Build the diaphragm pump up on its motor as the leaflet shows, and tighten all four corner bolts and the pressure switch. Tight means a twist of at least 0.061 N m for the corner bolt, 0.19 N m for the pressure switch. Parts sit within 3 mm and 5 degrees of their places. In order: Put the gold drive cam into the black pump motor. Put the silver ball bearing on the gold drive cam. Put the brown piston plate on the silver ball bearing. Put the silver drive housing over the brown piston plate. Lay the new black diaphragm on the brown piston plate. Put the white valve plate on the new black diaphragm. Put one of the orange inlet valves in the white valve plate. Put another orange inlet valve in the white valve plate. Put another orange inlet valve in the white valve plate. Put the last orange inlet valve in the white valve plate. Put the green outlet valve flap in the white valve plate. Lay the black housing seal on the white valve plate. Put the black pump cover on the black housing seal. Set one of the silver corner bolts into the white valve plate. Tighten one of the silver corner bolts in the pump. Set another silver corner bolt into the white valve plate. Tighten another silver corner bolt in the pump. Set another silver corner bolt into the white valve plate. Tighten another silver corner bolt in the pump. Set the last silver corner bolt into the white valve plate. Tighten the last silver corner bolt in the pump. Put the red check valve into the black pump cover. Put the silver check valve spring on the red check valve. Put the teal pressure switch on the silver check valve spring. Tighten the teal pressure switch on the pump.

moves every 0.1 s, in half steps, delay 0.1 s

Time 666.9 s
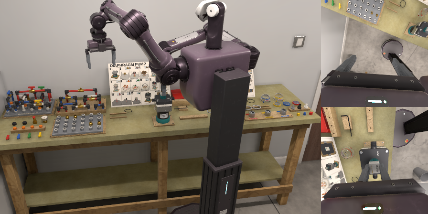C528 R506708685500600500519500402029e575614694 L429636616500600500591500540110e476569556

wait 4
R503498498500500500500
hold
hold
hold
R503498498500500500515
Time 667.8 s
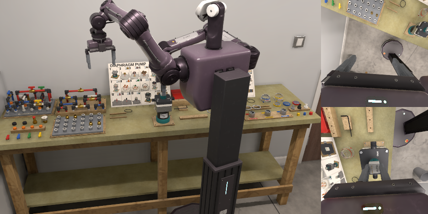C528 R506708685501600500519500402029e575614694 L429636616500600500591500540110e476569556

hold
hold
hold
hold
hold
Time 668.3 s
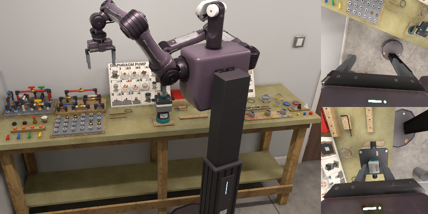C528 R506708685501600500519500402044e575614694 L429636616500600500591500540110e476569556

R503492500501502502500
R502474499e499474493
R505456493e500456487
R510440484e510454490
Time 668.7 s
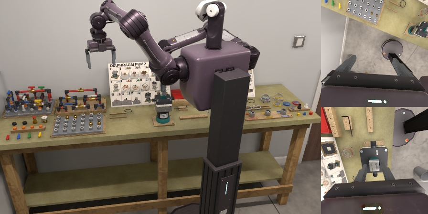C528 R506703685500600500518500402044e576609693 L429636616500600500591500540110e476569556

R521436471e517448489
R536446452500502500500e522452493
R546460436e524468499
R546466433e522468495
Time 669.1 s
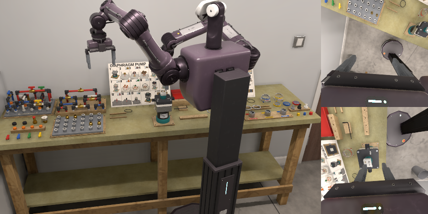C528 R512692675500600501518501402044e581599692 L429636616500600500591500540110e476569556

R541468439e519462488
R533474451e513472490
R524484469e508488497
R512492486
